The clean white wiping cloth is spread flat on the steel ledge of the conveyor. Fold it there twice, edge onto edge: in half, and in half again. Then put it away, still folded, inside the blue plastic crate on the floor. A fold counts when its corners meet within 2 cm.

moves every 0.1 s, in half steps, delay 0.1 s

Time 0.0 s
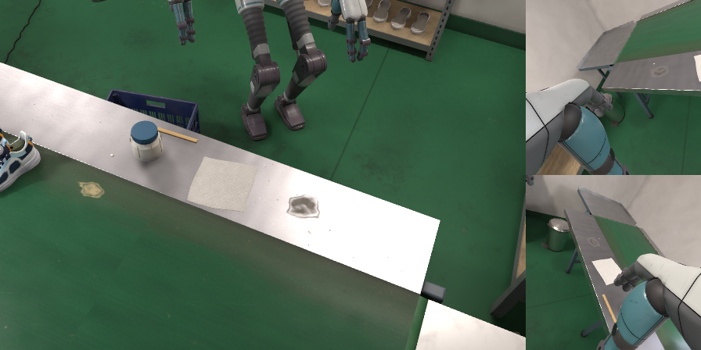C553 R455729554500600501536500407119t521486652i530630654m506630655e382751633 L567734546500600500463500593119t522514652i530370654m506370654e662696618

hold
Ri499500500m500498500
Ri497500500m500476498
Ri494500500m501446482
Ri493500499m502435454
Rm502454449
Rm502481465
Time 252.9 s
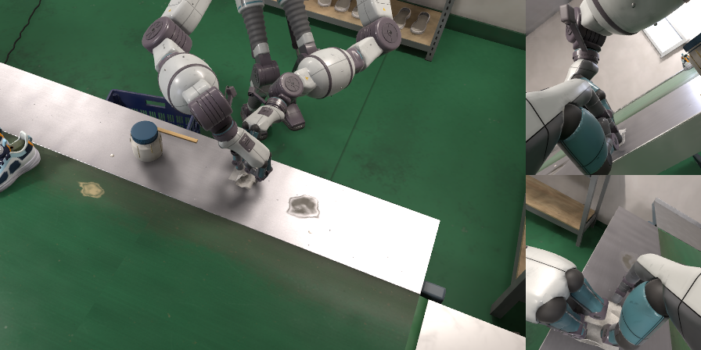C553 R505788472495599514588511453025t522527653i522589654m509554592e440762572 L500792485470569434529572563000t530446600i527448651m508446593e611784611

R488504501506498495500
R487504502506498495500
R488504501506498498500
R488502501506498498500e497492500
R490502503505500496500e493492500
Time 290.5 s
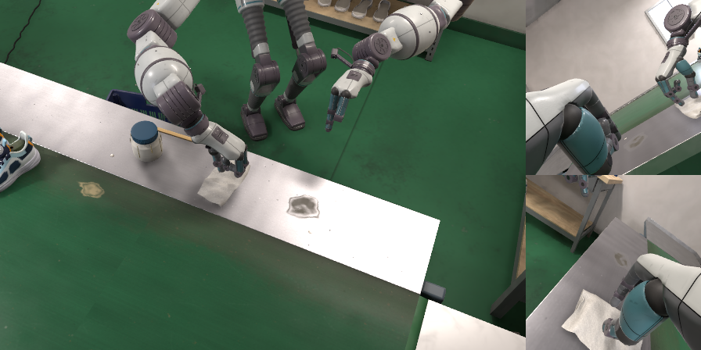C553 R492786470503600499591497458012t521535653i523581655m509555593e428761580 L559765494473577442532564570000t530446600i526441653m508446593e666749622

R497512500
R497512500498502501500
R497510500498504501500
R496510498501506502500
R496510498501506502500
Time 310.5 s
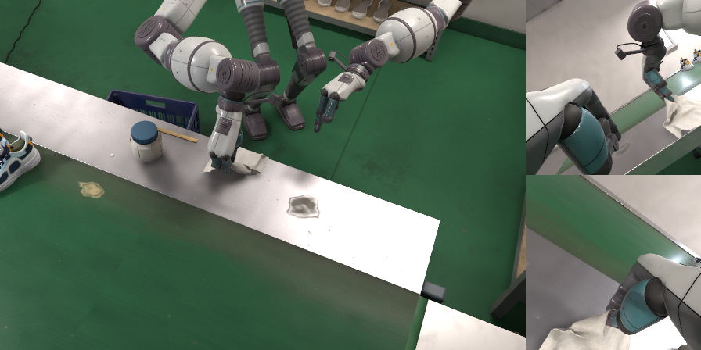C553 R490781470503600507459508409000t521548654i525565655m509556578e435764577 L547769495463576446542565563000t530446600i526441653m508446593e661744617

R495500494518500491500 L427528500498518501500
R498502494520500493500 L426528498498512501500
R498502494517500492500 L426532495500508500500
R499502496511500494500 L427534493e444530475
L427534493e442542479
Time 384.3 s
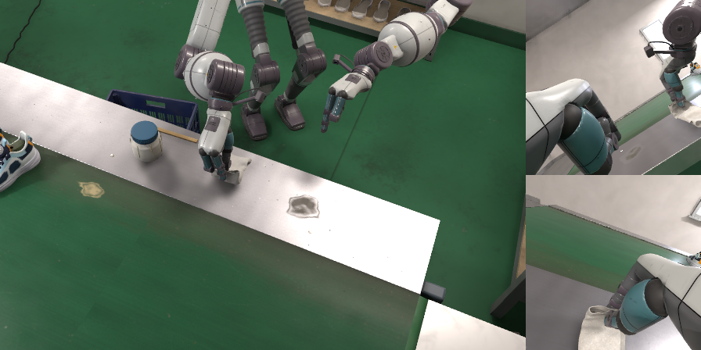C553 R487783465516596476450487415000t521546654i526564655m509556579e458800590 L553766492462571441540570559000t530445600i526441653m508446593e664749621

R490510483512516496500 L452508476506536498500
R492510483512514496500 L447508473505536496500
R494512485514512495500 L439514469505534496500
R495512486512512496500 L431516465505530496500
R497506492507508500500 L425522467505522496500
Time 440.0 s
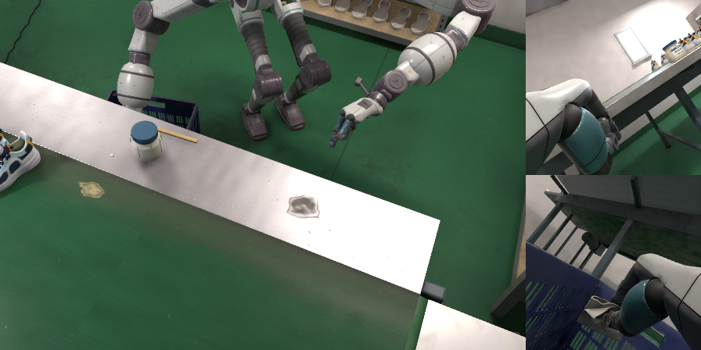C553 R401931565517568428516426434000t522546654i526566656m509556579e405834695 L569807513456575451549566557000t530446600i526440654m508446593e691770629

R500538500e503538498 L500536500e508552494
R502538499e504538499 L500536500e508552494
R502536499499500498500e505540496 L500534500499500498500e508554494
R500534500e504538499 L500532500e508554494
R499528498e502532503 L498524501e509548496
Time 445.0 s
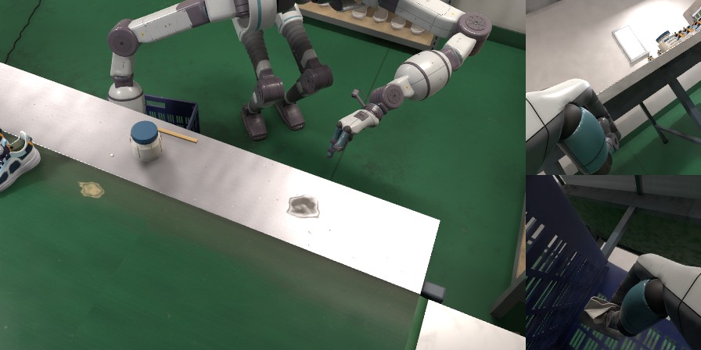C553 R399949562516567427508426433000t522546654i526566656m509556579e388828655 L569819513456575451550566556000t530446600i526440654m508446593e694789627

R484556479503516490500
R485560484502514493500
R490564490502508496500
R495564496502504499500
R497566500e543566487
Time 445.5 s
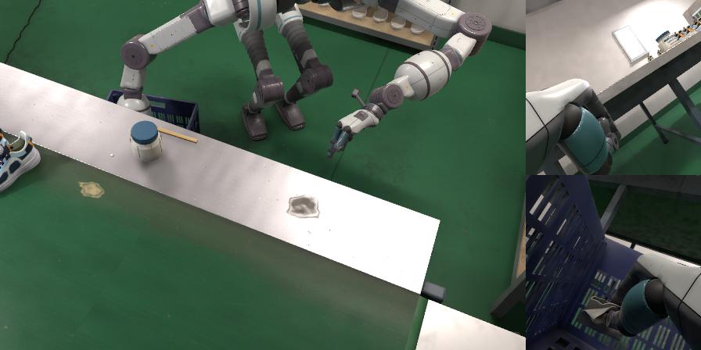C553 R396964558514567427498427432000t522546654i526566656m509556579e396843656 L569819513456575451550566556000t530446600i526440654m508446593e694789627

R497566502e547564482
R497558510
R497548520
R496534521
R497522520
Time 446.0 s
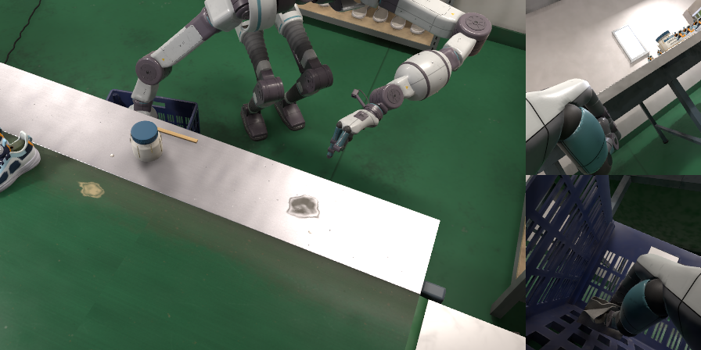C553 R396980561514567427497427432000t522546654i526566656m509556579e410862653 L569819513456575451550566556000t530446600i526440654m508446593e694789627

R497512512
hold
hold
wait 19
R501500502
R505502504500502500500
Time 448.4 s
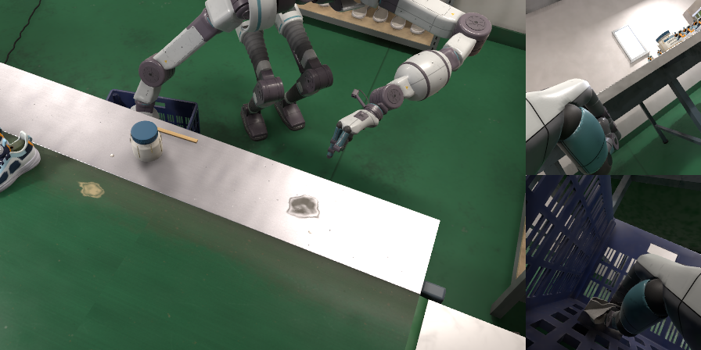C553 R395981562513567427497427432000t522546654i526566656m509556579e411863653 L569819513456575451550566556000t530446600i526440654m508446593e694789627

R508504507
R508506507
R503506508
R502508509
R500508510
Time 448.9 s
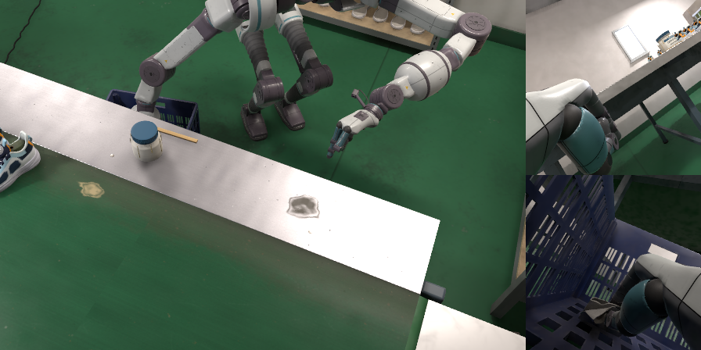C553 R397982564512567427497427432000t521546654i526566656m509556579e412863655 L569819513456575451550566556000t530446600i526440654m508446593e694789627

R499508508
R498506507
R498506507
R496506508
R498508507
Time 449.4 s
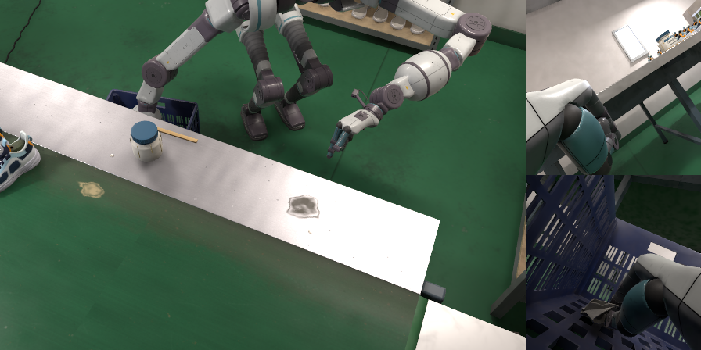C553 R396984566513567427497427432000t521546654i526566656m509556579e414866655 L569819513456575451550566556000t530446600i526440654m508446593e694789627

R500510503
R500510500
R502510496
R501510494
R501508494
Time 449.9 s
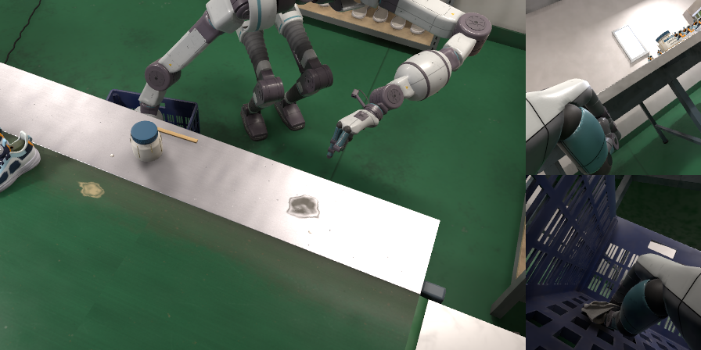C553 R396987566513567427497427432000t521546654i526566656m509556579e418869653 L569819513456575451550566556000t530446600i526440654m508446593e694789627

R499508496
R500510497
R500500500
hold
hold
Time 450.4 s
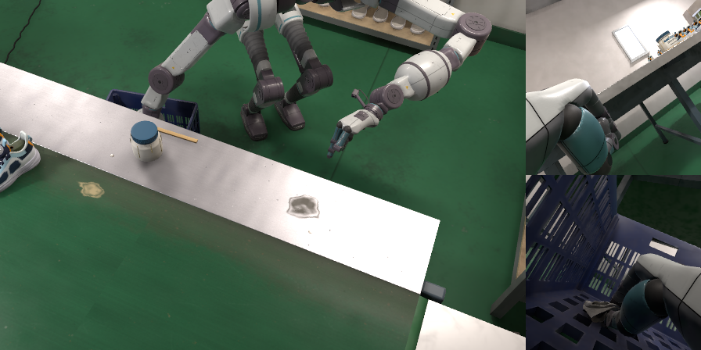C553 R396988566513567427497427432000t521546654i526567656m509556579e419870652 L569819513456575451550566556000t530446600i526440654m508446593e694789627

hold
hold
R500500500
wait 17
R500496500t501512496i501486495
R500492500t501506498i500494498m500499505
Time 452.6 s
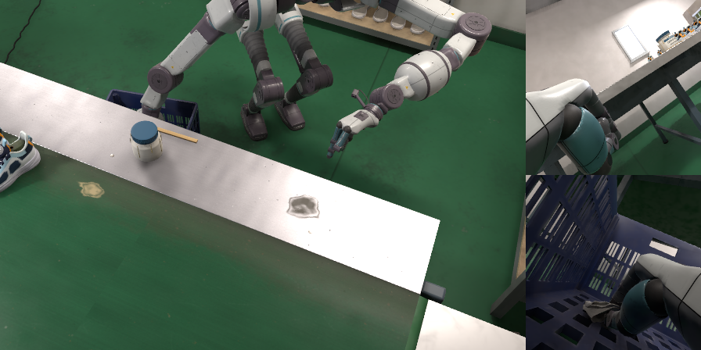C553 R396988566513567427497427432000t521546654i526567656m509556579e419870652 L569819513456575451550566556000t530446600i526440654m508446593e694789627

R500492500t501498499i499505499m500499511
R502494499t500494500i498514501m500501510
R500496500t500493500i498512500m499501508
Ri499506499m499500505
R498498501t500498500i500500499m500500502
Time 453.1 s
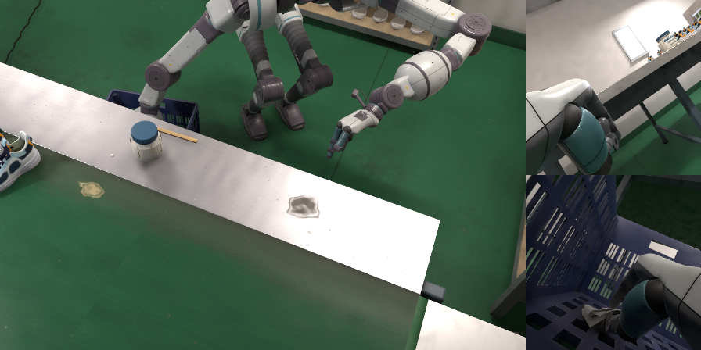C553 R396986566512567427497427432007t521539653i523578655m508555592e416868653 L569819513456575451550566556000t530446600i526440654m508446593e694789627

R498498504i500499500m500499501
R498498511
R499500516
R497500520
R497500522t500501500
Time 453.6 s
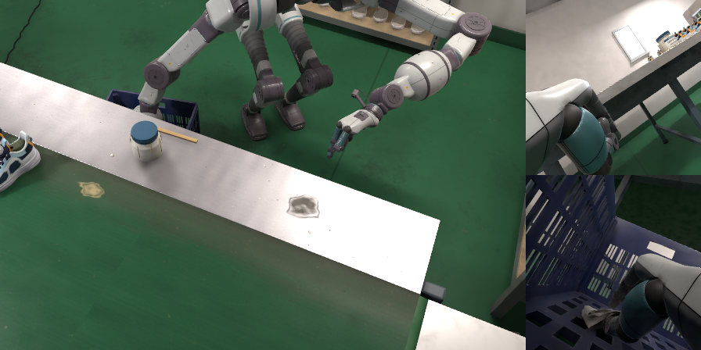C553 R396986569512567427497427432007t521539653i523577655m508554593e415867655 L569819513456575451550566556000t530446600i526440654m508446593e694789627

R495500526
R496498528
R496496528
R495496524
R496498515
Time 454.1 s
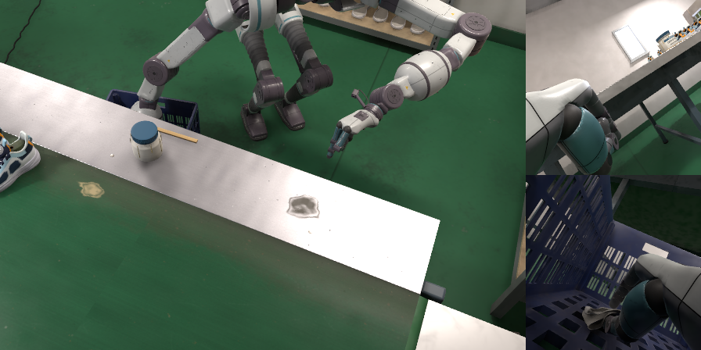C553 R394985576512567427497427432006t521539653i523577655m508554593e414866660 L569819513456575451550566556000t530446600i526440654m508446593e694789627

hold
hold
hold
R501500494513500500500
R500500487525500504500
R501498484531500504500
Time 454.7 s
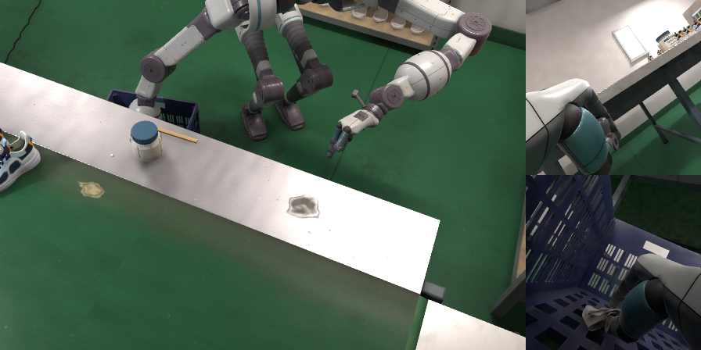C553 R394985576512572432497431427006t521539653i523577655m508554593e412863660 L569819513456575451550566556000t530446600i526440654m508446593e694789627

R504500485534500505500
R504500485535500506500e449432479
R504500485535498506500e455438474
R504502485535498506500e464444475
R505502486534500505500e470452473
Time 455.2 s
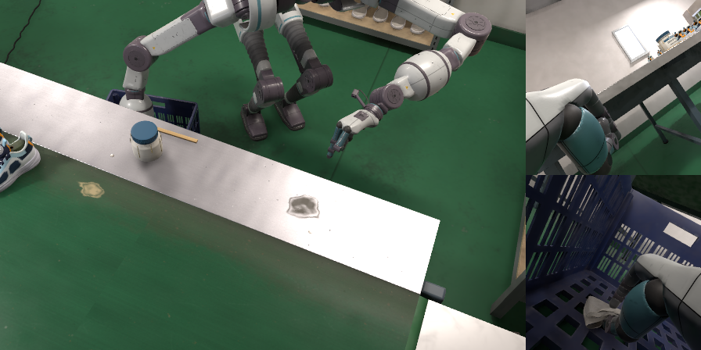C553 R395987573507591460501460408006t521539653i523577655m508554593e396843656 L569819513456575451550566556000t530446600i526440654m508446593e694789627

R503502488531500504500
R503502490528500504500
R501500494518500504500
hold
R500500500
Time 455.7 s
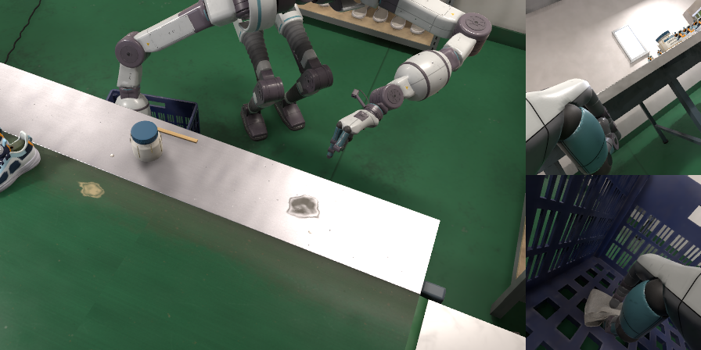C553 R395988572503598479501479402006t521539653i523577655m508554593e392837652 L569819513456575451550566556000t530446600i526440654m508446593e694789627

hold
hold
hold
R502500499504500499500
R502502496511498502500
R501502494514498502500
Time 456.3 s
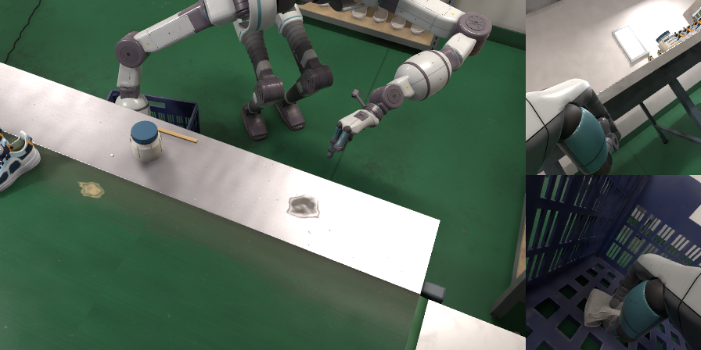C553 R395988572504598480502480402006t521539653i523577655m508554593e392836651 L569819513456575451550566556000t530446600i526440654m508446593e694789627

R500502497514500502500
R500502497512500503500
R500504497511500502500
R500504497508500501500
R502504499508500501500
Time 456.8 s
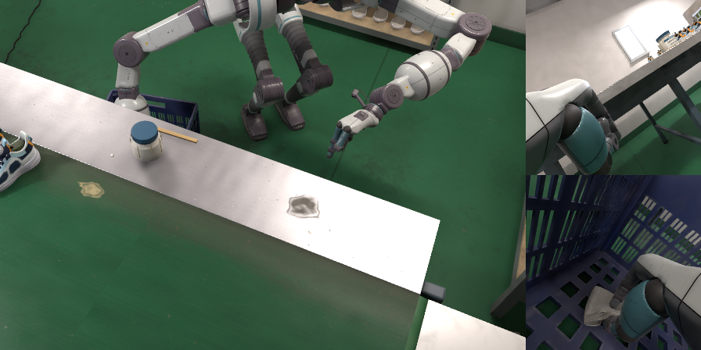C553 R395989571502600493503493400006t521539653i523577655m508554593e391834649 L569819513456575451550566556000t530446600i526440654m508446593e694789627

R501500502497500500500
hold
hold
R499500498
hold
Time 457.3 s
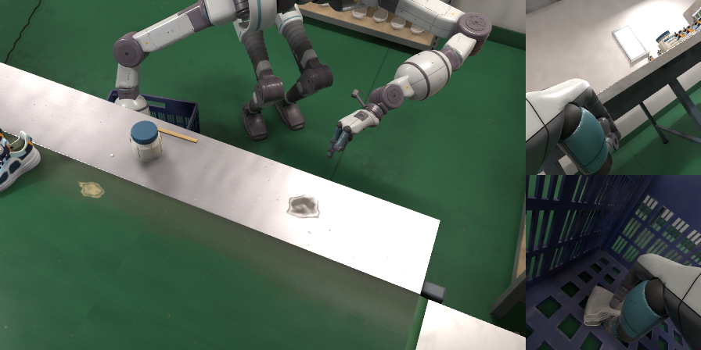C553 R395989571502600492503492400005t521540653i523577655m508554593e391834649 L569819513456575451550566556000t530446600i526440654m508446593e694789627

hold
R500500503502500499500
R499500506503500500500t501496500i500503500
R500500507503500500500t500492500i499507500
R500502507t500490500i499510500
R500500503503500500500t500488500i499511500
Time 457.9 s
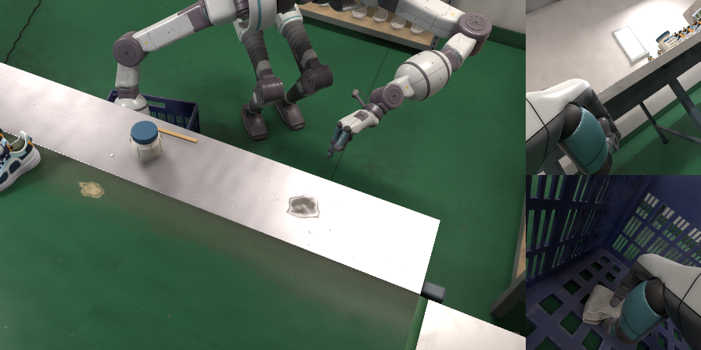C553 R395989573502600494503494400015t521533653i523583655m508554593e391834649 L569819513456575451550566556000t530446600i526440654m508446593e694789627

R501500504t500489500i499509500
R500502507503500500500
R500502507t500497500
R499502506503500500500
R499502506
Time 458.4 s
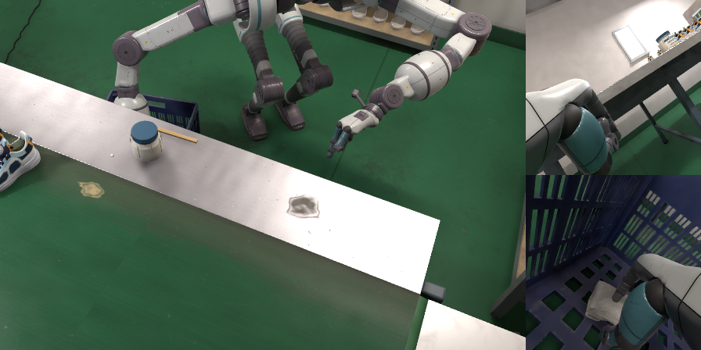C553 R395989574501600496503496400029t521524653i522592655m508554593e391833650 L569819513456575451550566556000t530446600i526440654m508446593e694789627

R501500504502500499500
Ri499500499
hold
Rt500501500
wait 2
R500486500
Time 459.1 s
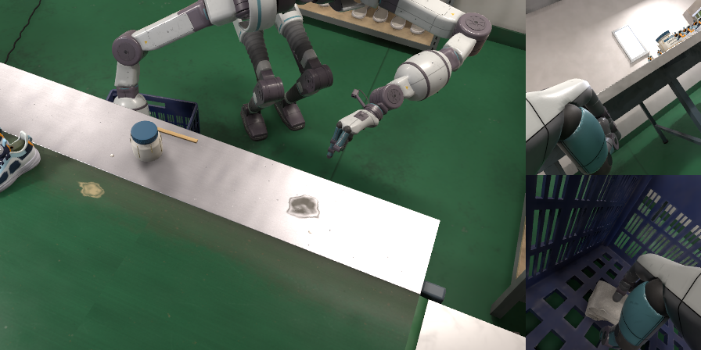C553 R395989575502600497503497400029t521524653i522593654m508554593e390833650 L569819513456575451550566556000t530446600i526440654m508446593e694789627

R500472500
R498458497
R497450492e478446481
R495446484e480440473
R493450480
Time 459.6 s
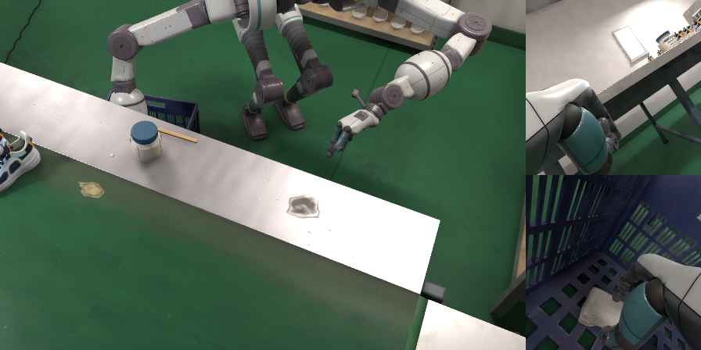C553 R394979574502600497502497400029t521524653i522593654m508554593e386821647 L569819513456575451550566556000t530446600i526440654m508446593e694789627

R492458479
R493468480
R496482488
hold
hold
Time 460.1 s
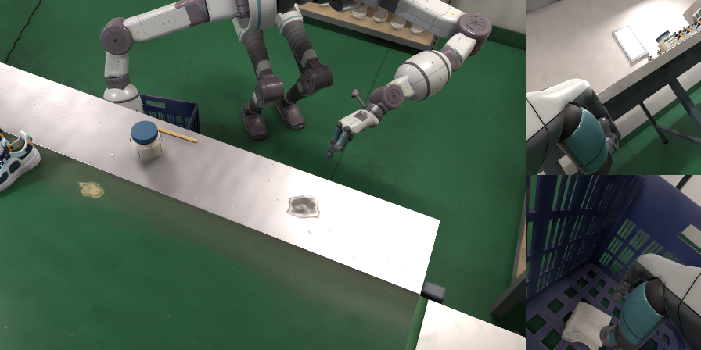C553 R393970569502600497502497400029t521524653i522593654m508554593e384813642 L569819513456575451550566556000t530446600i526440654m508446593e694789627

hold
R498470501491498502500
R500438503483496500500
R502434503483496500500e490430460
R504446502484498499500e496442455
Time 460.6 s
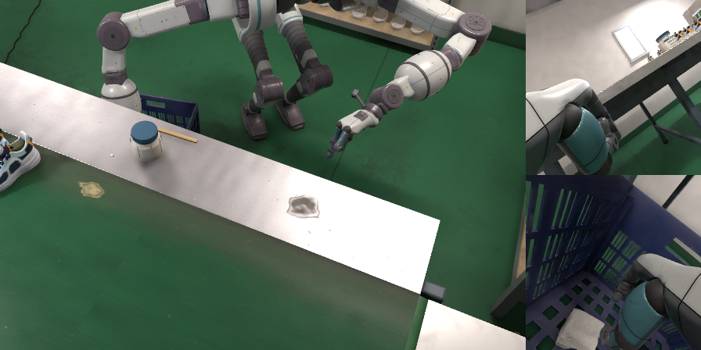C553 R392960570501599488504488401029t521524653i522593654m508554593e382803638 L569819513456575451550566556000t530446600i526440654m508446593e694789627

R503452500486498498500
R502450503487498500500
R502454503487498500500e498462481
R504458502487498500500e491476522
R502458503487498500500e487482552
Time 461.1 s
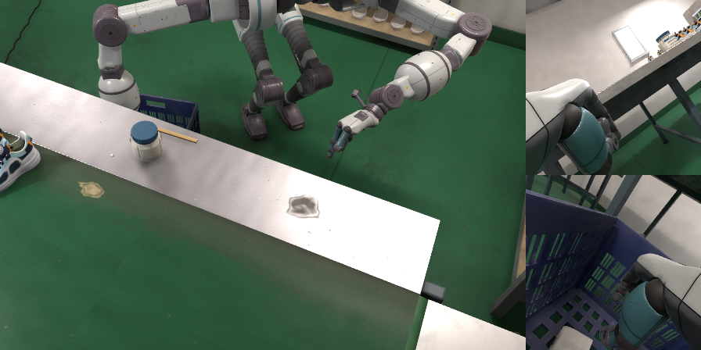C553 R392947570501597476506476403029t521524653i522593654m508554593e381791632 L569819513456575451550566556000t530446600i526440654m508446593e694789627

R501454502487498500500e486484561
R500450503486498498500e487482560
R498430504479496498500e490472573 Le500498500
R499406506473496498500
R498394507470496497500e496474631
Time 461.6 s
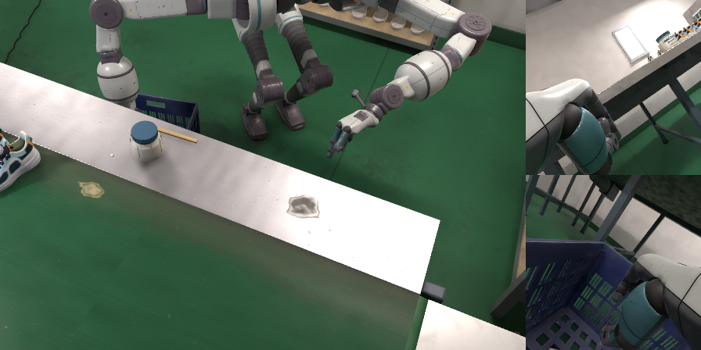C553 R393929570503592460508460409029t521524653i522593654m508554593e378784652 L569819513456575451550566556000t530446600i526440654m508446593e694789627

R496392505470496497500e504484638
R496396505471496495500e510484616
R498404504474494495500e514490598
R500422503476494495500
R500442503482496496500
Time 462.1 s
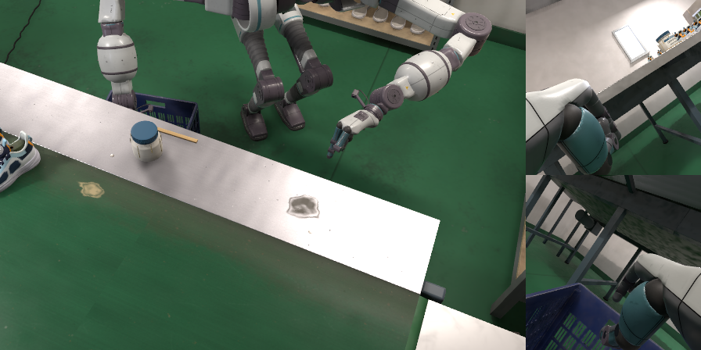C553 R392901570506579440510439421029t521524653i522593654m508554593e381780682 L569819513456575451550566556000t530446600i526440654m508446593e694789627

R500472500490498497500
hold
hold
hold
hold
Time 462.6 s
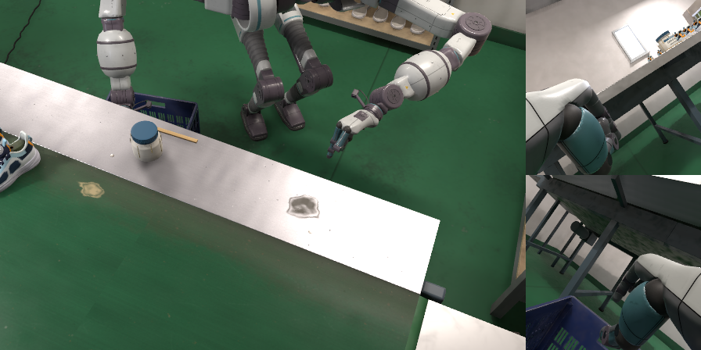C553 R392898570508577436510436424029t521524653i522593654m508554593e381779684 L569819513456575451550566556000t530446600i526440654m508446593e694789627

hold
R502500499
hold
R502500499
hold
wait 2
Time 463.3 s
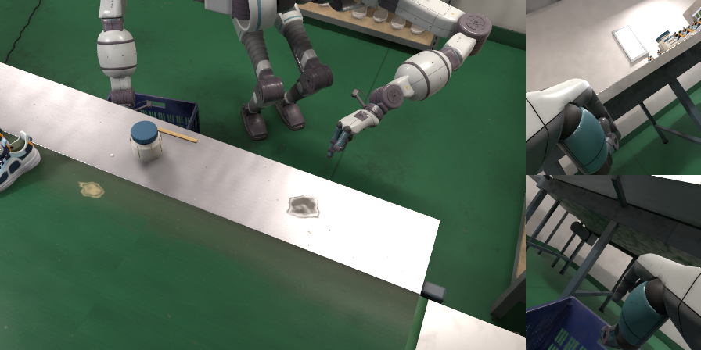C553 R393898570508577436510436424029t521524653i522593654m508554593e381779684 L569819513456575451550566556000t530446600i526440654m508446593e694789627

hold
hold
hold
hold
hold
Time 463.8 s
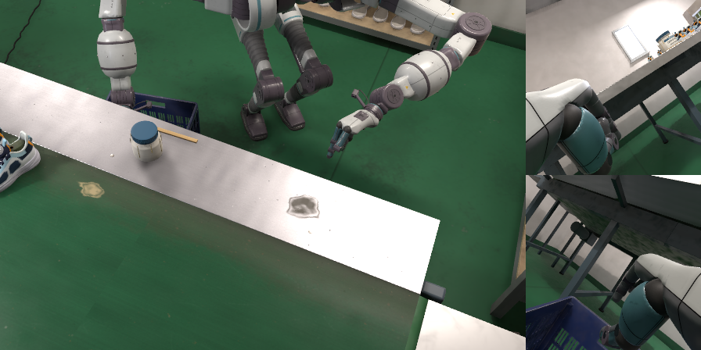C553 R393898570508577436510436424029t521524653i522593654m508554593e381779684 L569819513456575451550566556000t530446600i526440654m508446593e694789627

done
